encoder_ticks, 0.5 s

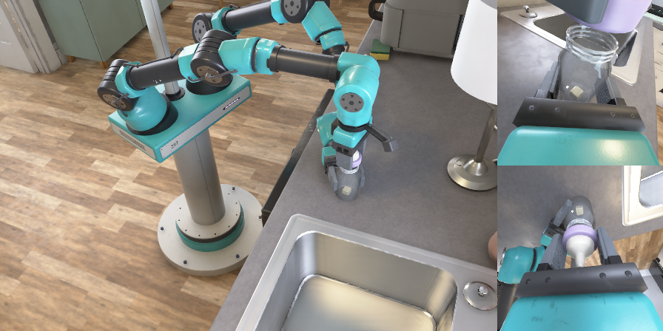R joints -19 63 36 -19 88 -166, 810 -84 144, 0 0 -100, 12 -99 0, 52. L joints -9 60 78 129 37 18, 807 -83 50, 74 -67 -11, -67 -74 0, 57. Camera 1237 -789 939, -53 47 -70, 73 68 -10
1834,2769,2457,1831,3046,158,52,1947,2729,2936,3519,2474,2252,57

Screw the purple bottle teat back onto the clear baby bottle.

1837,2755,2517,1829,3000,176,44,1947,2729,2936,3519,2474,2252,49
